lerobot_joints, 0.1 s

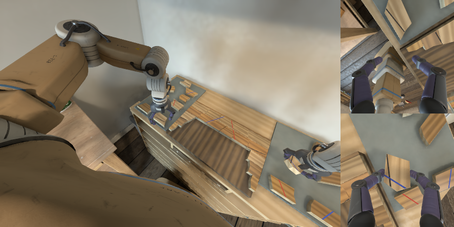R joints 90 46 -110 102 -72 -29 -83, 442 -392 85, 32 -26 -91, -65 -76 -1, 51, tips 0 -34 146, 0 34 146. L joints 98 29 -106 106 -76 2 -59, 374 217 127, 1 0 -100, 71 -71 1, 69, tips 0 43 146, 0 -43 147. Torso joints 600. Base. Camera 86 32 603, 57 27 -78, 43 -90 0
{"right_j1.pos": 89.8, "right_j2.pos": 45.7, "right_j3.pos": -110.1, "right_j4.pos": 101.5, "right_j5.pos": -72.1, "right_j6.pos": -28.6, "right_j7.pos": -83.3, "right_grip.pos": 40, "right_thumb_x.pos": 0.0, "right_thumb_y.pos": -34.0, "right_thumb_z.pos": 145.6, "right_index_x.pos": 0.0, "right_index_y.pos": 33.5, "right_index_z.pos": 146.3, "left_j1.pos": 97.9, "left_j2.pos": 28.9, "left_j3.pos": -106.4, "left_j4.pos": 105.7, "left_j5.pos": -75.7, "left_j6.pos": 2.5, "left_j7.pos": -58.9, "left_grip.pos": 55, "left_thumb_x.pos": 0.0, "left_thumb_y.pos": 42.8, "left_thumb_z.pos": 146.0, "left_index_x.pos": 0.0, "left_index_y.pos": -42.6, "left_index_z.pos": 146.8, "t1.pos": 599.6, "forward.pos": 0.0, "left.pos": 0.0, "turn_left.pos": 0.0}

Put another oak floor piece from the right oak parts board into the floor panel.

{"right_j1.pos": 94.3, "right_j2.pos": 42.1, "right_j3.pos": -113.9, "right_j4.pos": 99.9, "right_j5.pos": -75.2, "right_j6.pos": -18.9, "right_j7.pos": -69.4, "right_grip.pos": 28, "right_thumb_x.pos": 0.0, "right_thumb_y.pos": -15.3, "right_thumb_z.pos": 140.8, "right_index_x.pos": 0.0, "right_index_y.pos": 5.8, "right_index_z.pos": 138.4, "left_j1.pos": 98.3, "left_j2.pos": 28.9, "left_j3.pos": -106.7, "left_j4.pos": 105.8, "left_j5.pos": -75.5, "left_j6.pos": 2.7, "left_j7.pos": -58.8, "left_grip.pos": 54, "left_thumb_x.pos": 0.0, "left_thumb_y.pos": 43.1, "left_thumb_z.pos": 145.1, "left_index_x.pos": 0.0, "left_index_y.pos": -42.9, "left_index_z.pos": 146.8, "t1.pos": 598.4, "forward.pos": 0.1, "left.pos": 0.1, "turn_left.pos": 0.0}
